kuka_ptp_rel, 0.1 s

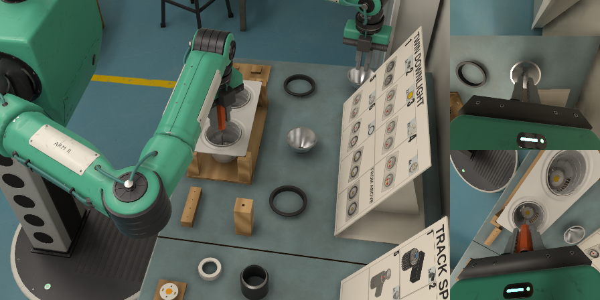R joints 88 29 -82 113 -88 96 125, 490 -58 946, -1 2 -100, 65 76 1, 25. L joints 86 20 -83 42 -97 91 -78, 806 251 881, 0 0 -100, 98 -17 0, 9. Torso joints 554. Base. Camera 738 -957 1868, -18 65 -74, 98 19 -6

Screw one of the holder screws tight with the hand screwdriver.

R: PTP_REL {A1 0.26, A2 0.02, A3 0.21, A4 0.42, A5 0.17, A6 0.16, A7 -0.10}
R: GRIP(0.0)
L: PTP_REL {A1 0.01, A2 0.08, A3 0.00, A4 0.19, A5 0.00, A6 0.02, A7 0.10}
L: GRIP(9.8)
